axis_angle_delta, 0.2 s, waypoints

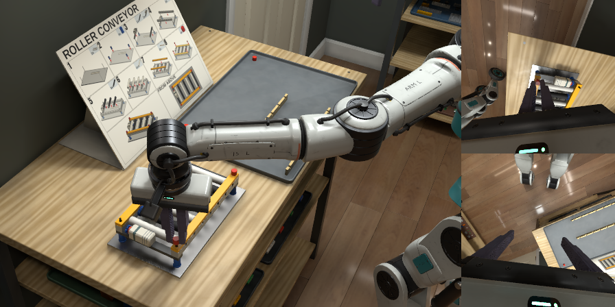R 439 33 1103, 0 0 -100, 0 100 0, 128. L 141 800 908, 14 -11 -98, 61 79 0, 12. Base. Camera -530 1118 1732, 65 -41 -64, -51 -86 4

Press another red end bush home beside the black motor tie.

right position: 0.0 0.0 0.0
left position: -0.1 0.0 -1.9; rotation: -0.58 -0.81 0.07 0.4; gripper: 0.0
base: 0.0 0.0 0.0
